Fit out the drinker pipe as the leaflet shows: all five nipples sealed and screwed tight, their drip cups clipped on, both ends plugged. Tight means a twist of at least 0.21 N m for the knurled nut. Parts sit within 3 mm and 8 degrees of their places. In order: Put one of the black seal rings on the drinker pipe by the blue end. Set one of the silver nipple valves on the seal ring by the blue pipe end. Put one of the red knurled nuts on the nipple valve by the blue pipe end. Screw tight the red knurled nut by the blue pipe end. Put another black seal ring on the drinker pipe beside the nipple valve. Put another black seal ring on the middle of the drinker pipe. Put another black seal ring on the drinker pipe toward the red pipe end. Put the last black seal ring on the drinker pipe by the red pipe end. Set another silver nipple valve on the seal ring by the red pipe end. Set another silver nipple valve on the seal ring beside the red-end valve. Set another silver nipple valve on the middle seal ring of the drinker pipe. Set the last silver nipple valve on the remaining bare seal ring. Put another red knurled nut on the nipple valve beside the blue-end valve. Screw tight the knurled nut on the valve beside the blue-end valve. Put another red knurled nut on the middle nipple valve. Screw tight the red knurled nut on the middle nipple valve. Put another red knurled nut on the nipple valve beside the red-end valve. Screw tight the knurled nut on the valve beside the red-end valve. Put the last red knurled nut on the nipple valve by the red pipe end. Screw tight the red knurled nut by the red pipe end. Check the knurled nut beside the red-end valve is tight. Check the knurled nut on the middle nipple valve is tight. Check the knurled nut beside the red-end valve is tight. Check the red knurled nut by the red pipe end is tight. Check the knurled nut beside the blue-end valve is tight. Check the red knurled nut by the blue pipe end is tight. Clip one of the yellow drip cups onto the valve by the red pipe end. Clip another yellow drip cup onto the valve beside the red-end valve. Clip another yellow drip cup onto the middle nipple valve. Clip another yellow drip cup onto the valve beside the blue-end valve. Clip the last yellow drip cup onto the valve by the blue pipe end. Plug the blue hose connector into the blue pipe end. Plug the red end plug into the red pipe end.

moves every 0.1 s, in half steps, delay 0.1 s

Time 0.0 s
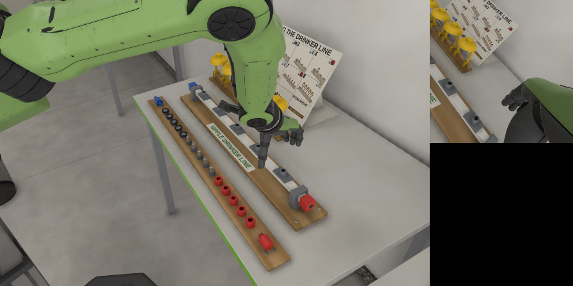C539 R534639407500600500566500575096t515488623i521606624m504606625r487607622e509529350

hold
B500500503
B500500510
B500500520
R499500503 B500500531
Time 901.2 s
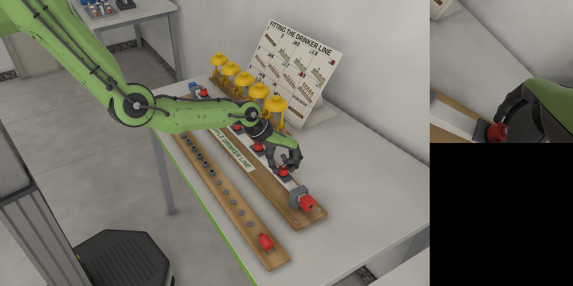C539 R543673426506597476596500527025t515526624i524567626m506567625r490540566e454599403

Rt500501500i500498500m500499500
Rt501516495i499492497m500493497r500500498
Rt503531488i497485494m499486493r500500497
Rt505540480i497479491m499481490r500500497
Rt505538482r500500497
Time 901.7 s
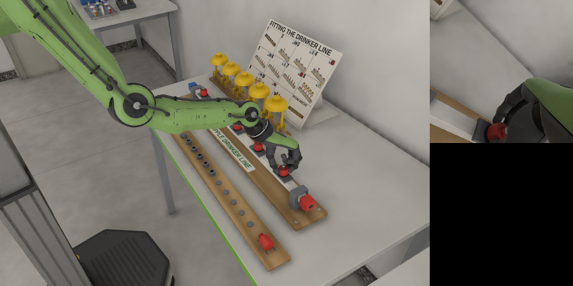C539 R543673426506597476596500527020t515530624i524564625m506564625r490540564e454599403

Rt505538482i496479492m500480491r500500497
R503498501503504501500r500500497
R503498501505510503500r500500497
R502498499507514502500
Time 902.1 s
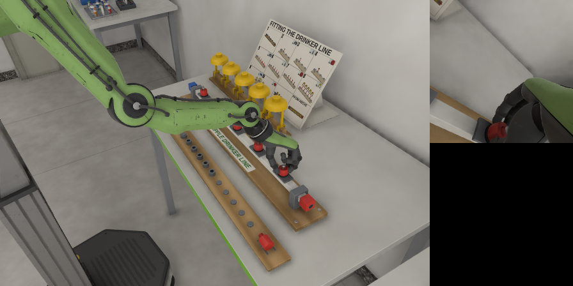C539 R542673426506597476596500526018t515530624i524563625m507564625r490540561e454598403

R502498499509516501500t506539481i497482493r500501497
R502500499509516501500
R502500499511518501500
R502500499511518501500i497485494m498480490r500501499
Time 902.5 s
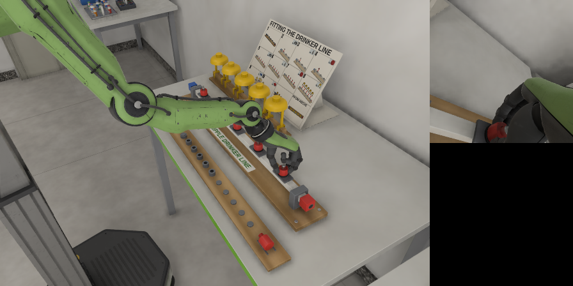C539 R542673426502598482599501516016t515530624i524559625m507564625r490541557e454598404

R502498499511518501500
R502500499509516501500
R502500499509514501500
R502498499508512500500
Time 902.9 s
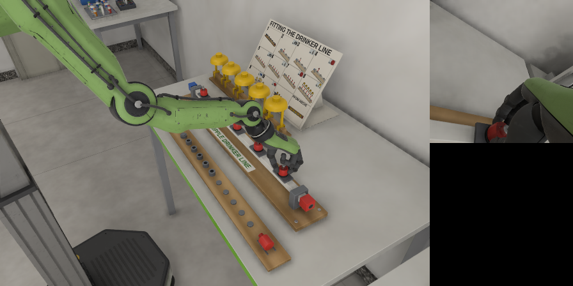C539 R542673426500599489600500504016t515530624i524560625m506564625r490542556e455598404

R502498499506510500500
R503498501504506501500
hold
hold
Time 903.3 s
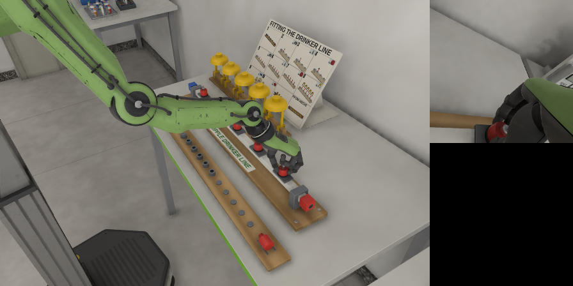C539 R542673426499600493600501497016t515530624i524560625m506563625r490542556e455598403

R503498501502504499500
R503498501506508500500
R502498499508512500500
R502498499510514499500
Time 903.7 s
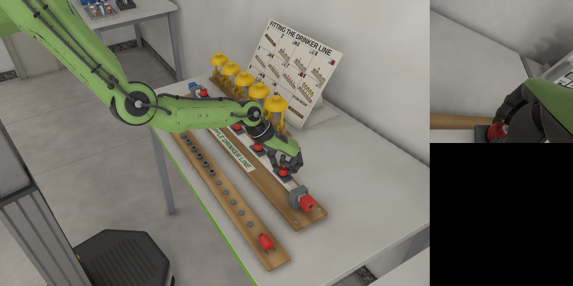C539 R542673426499600495600501494016t515530624i524560625m506563625r490542556e455598403

R502500499510514499500
R502500499510516499500
R502500499512516498500
R502500499511516496500
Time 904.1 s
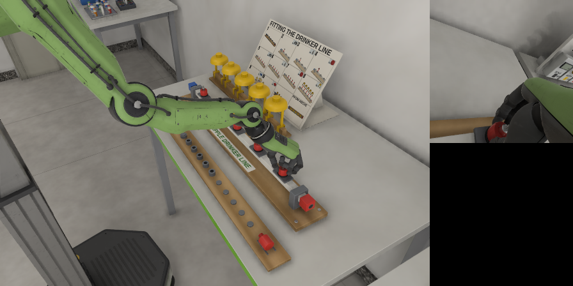C539 R542673426500600501599501484016t515530624i524560625m505563624r490542556e455598403

R500498500511516496500
R500498500511516496500
R500498500511514496500
R500498500511512496500
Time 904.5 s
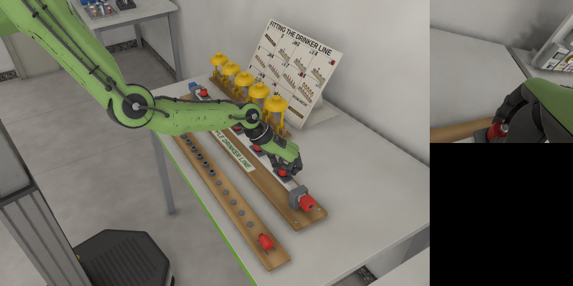C539 R542673426502600509596501473016t515530624i524559625m505563624r490542556e454598401

R502498499510510497500
R503498501508508498500
R503498501506506498500
hold
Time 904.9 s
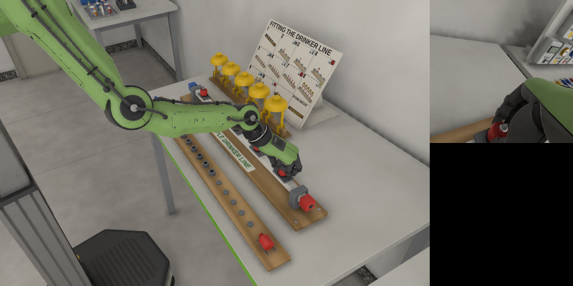C539 R542673426505599515594501467016t514530624i524559625m505563624r490542556e453598400

hold
Rt505531487i497489495m500486494r500501500
Rt501511497i499496499m500495498r500501500
Rt500499500i500501500m500501500r500499500
Rt500498500i500502500m500502500r500499500
Rt501498500i500503500m500504501
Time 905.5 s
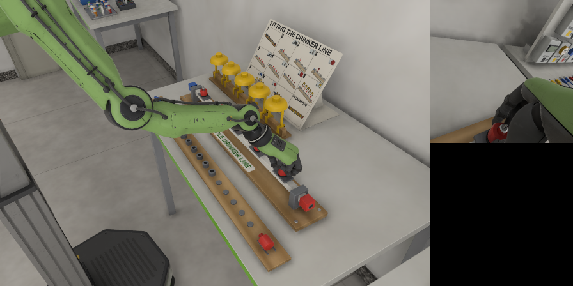C539 R543673426505599516594501465020t513527624i524560625m505564624r490542556e453598400

Rt501497499i500504500m500505500
Rt501492499i500511500m501509500r500499504
Rt501493500m501505500r500498506
Rt501497500r500498506
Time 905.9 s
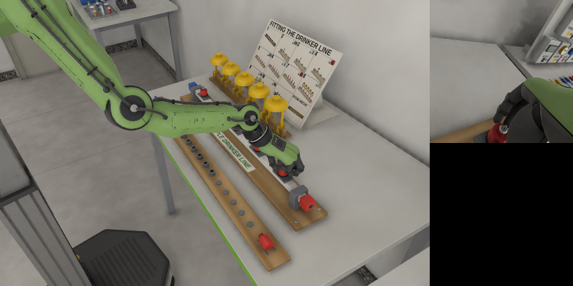C539 R543672426506599516594500465034t514521624i524569625m506572625r490541559e453598400

Rr500500505
Rr500500504
hold
hold
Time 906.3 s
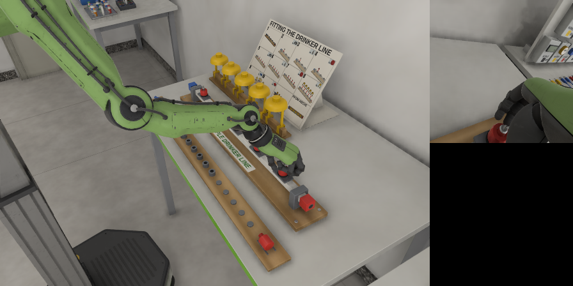C539 R543672426505599516594501465038t515520624i524573625m506572625r490540565e453598400

R501500502492492502500
R501500502487484504500
R501500504483478505500
R499502504483478505500
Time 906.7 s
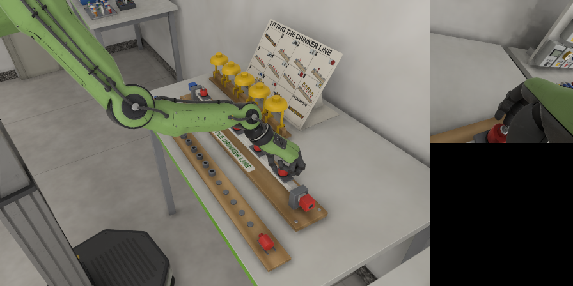C539 R543672426503599511596500472038t515520624i524573625m506572625r490540566e454598401

R499500504482476503500
R499500503482476503500
R499500503482474503500
R499500503484474501500
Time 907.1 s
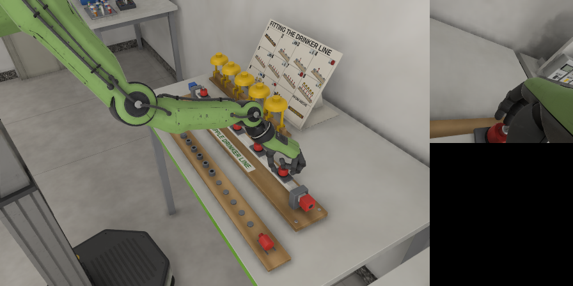C539 R543673426499600498599501489038t515520624i524573625m506572625r490540566e455598403

R499500503485476500500
R499500503485478500500
R499500504487480500500
R499500503491484499500
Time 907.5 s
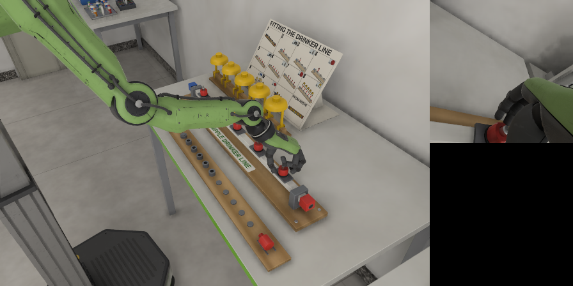C539 R543673426500599487600501506038t515520624i524573625m506572625r490540566e455598404

R501500502496490499500
R500500500
hold
R500500500500500500500
R500500500t500503500i500497500m500497500
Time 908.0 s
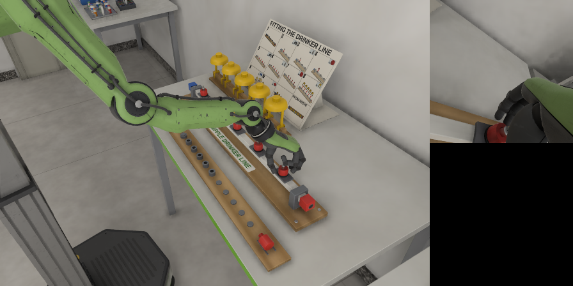C539 R543673426501599484599501512038t515520624i524573625m506572625r490540566e455598404

Rt500504500i500496500m500496500
Ri500496500m500496500
Rt500503500i500496500m500496500
Ri500496500m500496500
Rt500502500i500496500m500496500
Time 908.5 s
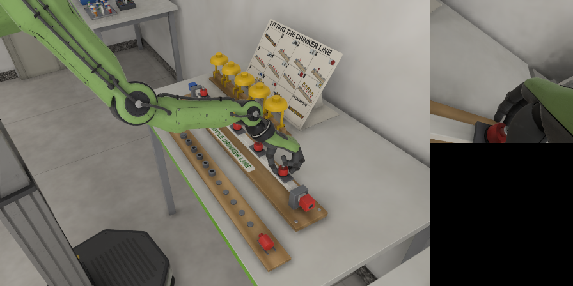C539 R543673426501599484599500512029t515524624i524568625m506568625r490540566e455598404

Rt500503500i500496500m500496500
Ri500496500m500496500
Rt500498500i500496500m500501500
Rt500505499i499498499m500497499
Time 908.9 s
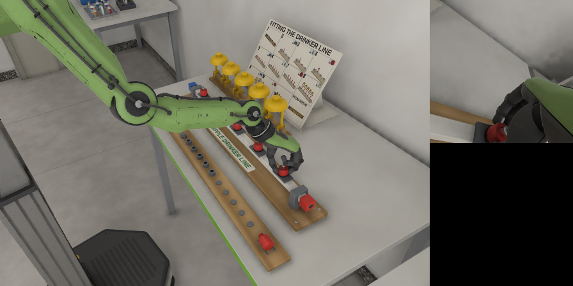C539 R543673426502599484599500512023t515526624i524563625m506564625r490540566e455598404

Rt502522494i498491497m500490496r500501498
Rt503529490i497487495m500486494r500500497
Ri498486495r500500497
Rt502527490i498485495m499485494r500500497
R500500500503504501500r500500497
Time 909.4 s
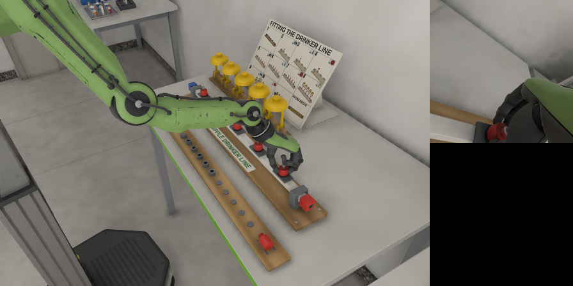C539 R543673426501599484599500512019t516529624i524562625m507563625r490540563e455598404

R500500500504510501500i497486495r500500497
R499500498508514500500r500501497
R499500498508516500500
R499500498511516501500r500501498
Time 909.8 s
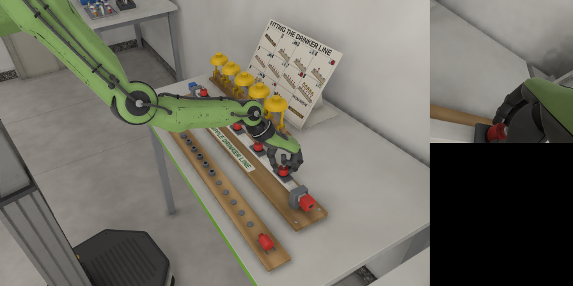C539 R543673426500599487600500506019t515529624i523561625m506563625r490541559e455598404

R499498496511518501500t504531487i498485494m499484492r500501498
R499498496510518499500t506535485i498483493m499482491
R499500496510518499500t507538482i497482492m499479489r500501499
R499498496510518499500m500480490r500501499
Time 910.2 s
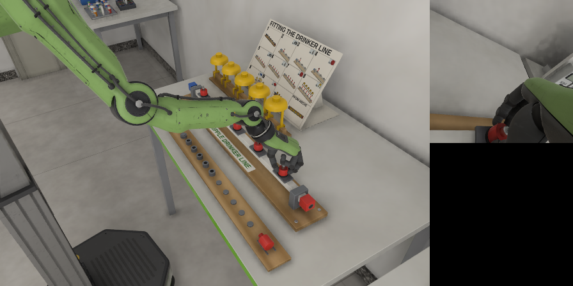C539 R543673426499600494600500494018t513529624i524560625m505563625r490542557e455598403

R499498496512518498500
R501498497512518498500t507536483i496480492m504484492
R502498499511516496500
R502498499511516496500
